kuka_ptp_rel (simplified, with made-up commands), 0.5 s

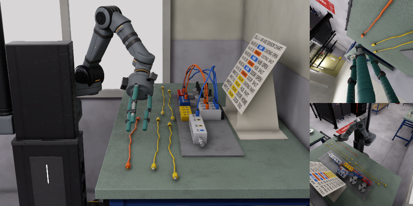R joints 62 65 20 120 -97 50 -147, -290 -358 984, -79 9 -60, 57 -23 -79, 52. Torso joints 684. Base. Camera -1540 -414 1444, 96 -1 -29, -1 -100 -1

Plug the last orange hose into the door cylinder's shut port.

PTP_REL {A1 -6.20, A2 12.93, A3 18.34, A4 1.04, A5 -36.23, A6 8.79, A7 20.54}
